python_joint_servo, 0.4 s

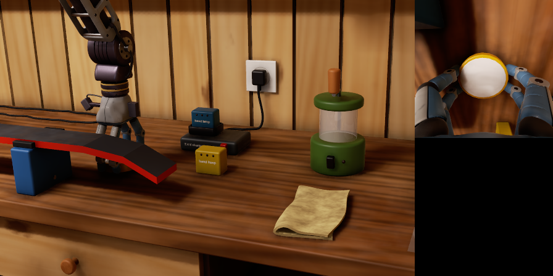R joints -45 34 112 0 35 -5, 641 363 886, 0 -1 -100, 64 77 -1, 77, tips 19 -47 147, 18 45 146, -18 43 146, -18 -45 146. Torso joints 417. Base. Camera 514 -941 1337, 23 92 -30, 97 -26 -4
arm.servo_j([-0.788, 0.593, 1.951, -0.003, 0.605, -0.088])
arm.gripper.move(0.077)
arm.move_thumb(0.019, -0.047, 0.147)
arm.move_index(0.018, 0.045, 0.146)
arm.move_middle(-0.018, 0.043, 0.146)
arm.move_ring(-0.018, -0.045, 0.146)
torso.move(0.417)
base.move(0.000, 0.000, 0.000)

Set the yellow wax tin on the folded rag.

arm.servo_j([-0.745, 0.531, 1.819, -0.002, 0.800, -0.132])
arm.gripper.move(0.062)
arm.move_thumb(0.019, -0.020, 0.142)
arm.move_index(0.018, 0.003, 0.135)
arm.move_middle(-0.018, 0.001, 0.135)
arm.move_ring(-0.018, 0.000, 0.134)
